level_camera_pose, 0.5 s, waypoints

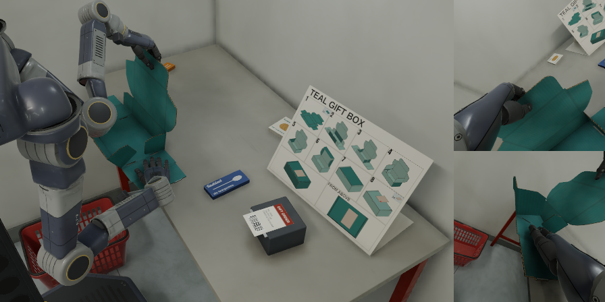R -237 1015 970, -7 95 30, -23 -31 92, 30, tips 56 104 74, 27 144 97, 4 153 102, -18 145 98, -40 123 85. L -254 710 1213, 5 100 3, -88 6 -48, 0, tips 17 -62 119, 20 -74 125, 3 -70 128, -13 -71 121, -28 -86 110. Base. Camera 1774, 0 66 75, 100 0 0
R441754493493595530477469592030t500500500i500500500m500500500r500500500l500500500 L436678553505600503412506452000t500500500i500500500m500500500r500500500l500500500 B500500500

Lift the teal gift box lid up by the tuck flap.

R441755492493596527476472593014t501500500m501492509 L437678554505600502410505456000t503475483i500505499m502531486r500503499l500497499
